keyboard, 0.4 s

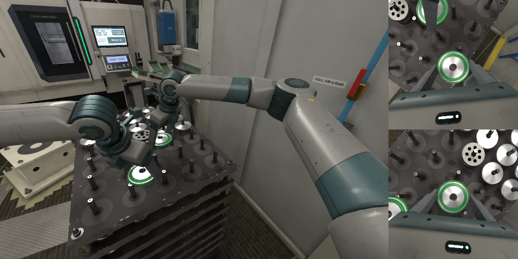R -141 391 544, -29 94 17, 49 0 87, 97. L -162 390 361, 11 94 33, 95 0 -33, 97. Base. Camera 560, 0 53 85, 100 0 0

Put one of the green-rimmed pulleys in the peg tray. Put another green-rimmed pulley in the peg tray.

R> x10 L> x10 B 7 19 2.8
